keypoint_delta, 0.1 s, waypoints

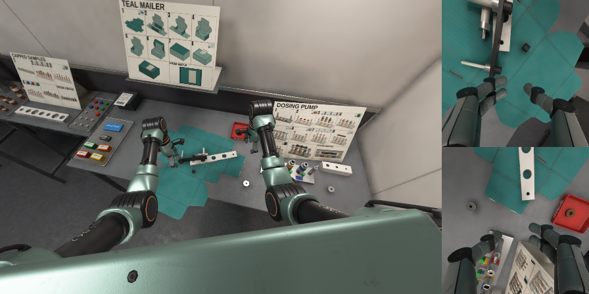R 142 660 433, 0 100 0, -16 0 99, 45, tips 0 -31 145, 12 30 146, -12 30 147. L -223 721 377, 14 98 -15, 24 -19 -95, 27, tips 0 22 146, 12 -21 146, -12 -21 147. Base. Head -7 57. Camera 807, 0 84 54, 100 0 0

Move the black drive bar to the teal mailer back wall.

R500500502500500496500500504t500499500i500501500m500500500 L500500502501499496499501504t500500500i500501500m500500500 B525533426
